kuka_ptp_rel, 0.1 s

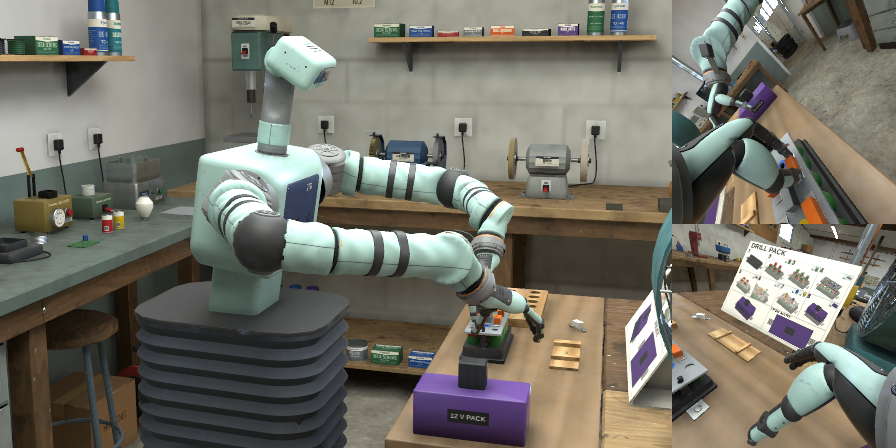R joints 64 78 -60 100 -95 43 -159, 559 -234 98, -9 50 -86, 99 17 0, 81, tips 13 -10 103, 18 89 104, 3 90 105. L joints 84 36 -71 91 112 -59 -7, 482 -57 71, 1 -5 -100, -3 100 -5, 8, tips 13 -24 104, 15 -52 106, 6 -38 52. Torso joints 229. Base. Camera 728 -1658 542, -31 93 -18, 95 31 0

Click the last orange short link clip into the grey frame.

L: PTP_REL {A1 0.06, A2 0.03, A3 0.02, A4 0.06, A5 0.03, A6 -0.04, A7 0.07}
L: GRIP(0.0)
